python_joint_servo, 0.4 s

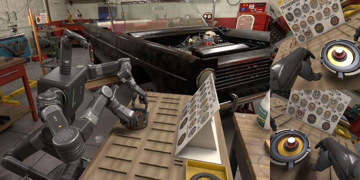R joints 95 53 -73 138 -124 93 -81, 451 -149 67, 7 23 -97, 97 -25 1, 38, tips 15 12 125, 14 85 126, 7 43 72, -10 40 64, -21 39 58. L joints 104 39 -85 123 60 -75 85, 487 42 66, -3 -24 -97, -99 12 0, 37, tips 15 -12 125, 14 -85 127, 7 -43 72, -10 -40 64, -21 -39 58. Torso joints 150. Base. Camera 589 -1014 642, -11 91 -40, 99 11 -3
right.servo_j([1.650, 0.933, -1.268, 2.404, -2.164, 1.617, -1.421])
right.gripper.move(0.038)
right.move_thumb(0.015, 0.012, 0.125)
right.move_index(0.014, 0.085, 0.126)
right.move_middle(0.007, 0.043, 0.072)
right.move_ring(-0.010, 0.040, 0.064)
right.move_little(-0.021, 0.039, 0.058)
left.servo_j([1.819, 0.679, -1.480, 2.145, 1.050, -1.312, 1.492])
left.gripper.move(0.037)
left.move_thumb(0.015, -0.012, 0.125)
left.move_index(0.014, -0.085, 0.127)
left.move_middle(0.007, -0.043, 0.072)
left.move_ring(-0.010, -0.040, 0.064)
left.move_little(-0.021, -0.039, 0.058)
torso.move(0.150)
base.move(0.000, 0.000, 0.000)

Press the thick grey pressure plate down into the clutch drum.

right.servo_j([1.684, 1.045, -1.209, 2.400, -2.062, 1.582, -1.526])
right.gripper.move(0.071)
right.move_thumb(0.015, -0.012, 0.123)
right.move_index(0.015, 0.105, 0.124)
right.move_middle(0.007, 0.044, 0.074)
right.move_ring(-0.010, 0.040, 0.066)
right.move_little(-0.021, 0.039, 0.059)
left.servo_j([1.846, 0.790, -1.441, 2.121, 1.147, -1.278, 1.351])
left.gripper.move(0.072)
left.move_thumb(0.015, 0.012, 0.123)
left.move_index(0.015, -0.106, 0.124)
left.move_middle(0.007, -0.043, 0.074)
left.move_ring(-0.010, -0.040, 0.066)
left.move_little(-0.021, -0.039, 0.059)
